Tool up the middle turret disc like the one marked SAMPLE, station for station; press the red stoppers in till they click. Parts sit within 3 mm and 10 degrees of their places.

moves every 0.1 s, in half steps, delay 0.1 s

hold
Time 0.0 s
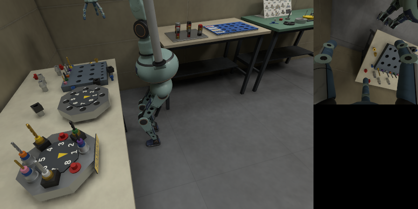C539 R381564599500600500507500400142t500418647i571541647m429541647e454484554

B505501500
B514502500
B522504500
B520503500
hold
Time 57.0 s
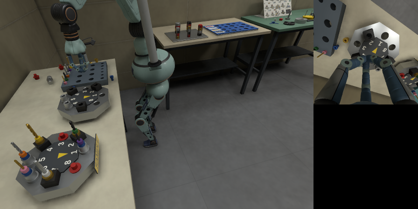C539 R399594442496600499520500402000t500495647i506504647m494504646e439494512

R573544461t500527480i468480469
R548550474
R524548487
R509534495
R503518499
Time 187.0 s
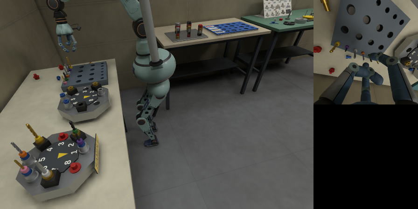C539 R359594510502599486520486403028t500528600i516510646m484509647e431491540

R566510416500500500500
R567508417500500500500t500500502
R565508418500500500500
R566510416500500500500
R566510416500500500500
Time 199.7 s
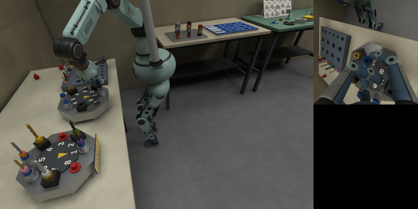C539 R418607432503584555497555416028t500528602i518508647m483508647e440523477

hold
hold
hold
R500508500
R500516500502500501500
R498520499
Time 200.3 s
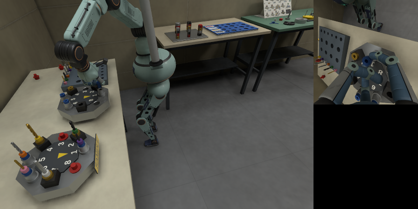C539 R418608432503584554497554416028t500528602i518508647m483508647e440524476

R498520499
R500524500
R500526500
R500518500
R500506500
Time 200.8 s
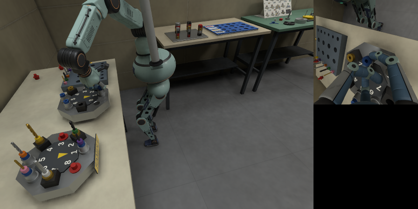C539 R418615432503583555496555417028t500528602i518508647m483508646e439527474

Ri498505501m501505501
Ri497508501m501508501
Ri507509501m492509501
Ri507508499m493506498
Ri506507498m490501498
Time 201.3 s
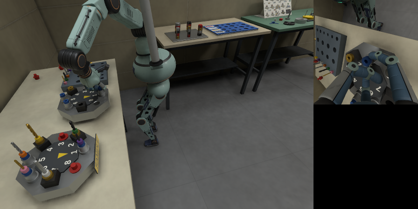C539 R418615432503583555496555417030t500528603i517507646m481512647e439527474

Ri508506499m494499499
Ri505502501m498499501
Ri502500502m502500501
hold
Ri498499501m502501500
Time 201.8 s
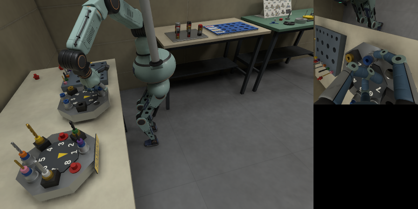C539 R418616432503583555496555417043t500528602i527515646m473513646e439527474

hold
Ri499500500
hold
hold
R500490500
R500478500
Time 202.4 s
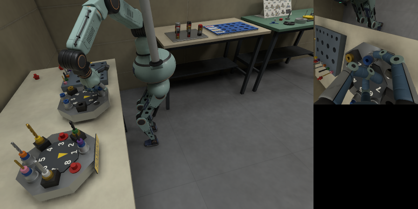C539 R418615432503583555496555417040t500528602i525514647m475514646e439527474

R500468500
R502466501
R500478500
R500492500503500499500
hold
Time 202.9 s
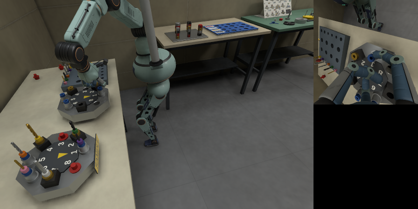C539 R418608432503583555496555417040t500528602i525514647m475514646e440524476

R500502500500500500500
hold
hold
R491490520497502501500t500489518i497499500m503498500
R482480544496504505500t500455540i504502500m497502500
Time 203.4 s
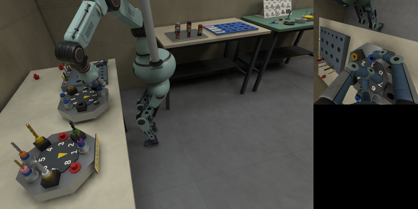C539 R418609433503583555496555417040t500528603i525514647m475514646e440525475

R471482572491506509500t500448539
R462490591488508512500t500456525
R461498599484510515500t500475508
R461502599481510518500
R461502599478512519500
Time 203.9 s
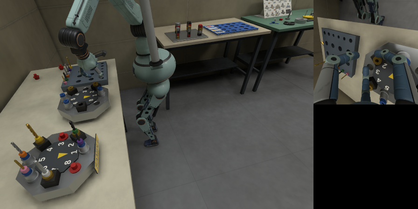C539 R409606454497589546485545412045t500472645i528516647m473516646e438507493

R461504599476514518500t500497501
R461506599476516518500
R461506599475516517500
R461506599474516519500
R461506599472518518500
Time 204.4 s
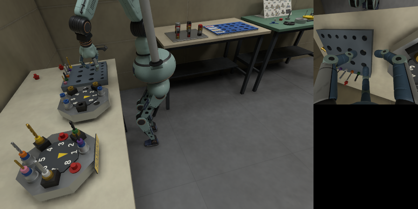C539 R398608481487596525467520408048t500468647i528516647m472516646e440492519

R461506599470518517500
R461508599470518517500
R462508597470518517500
R462506595471518515500
R469506581475514511500
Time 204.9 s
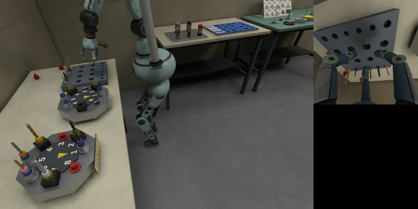C539 R387610507474597500451487414048t500468647i528516647m472516646e449484540

R473506567479512508500
R473504558481510507500
R475504554484510506500
R479504550489508506500
R483506547489506506500
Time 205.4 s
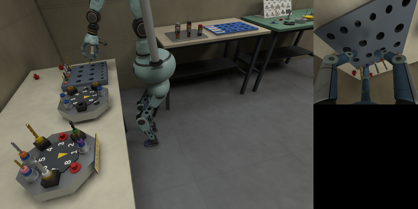C539 R380611524467593485443468424048t500468647i528516647m472516646e452483546

R483506545487506505500
R479508550487508505500
R471512568482510505500
R461516588477510507500
R456522594477510507500
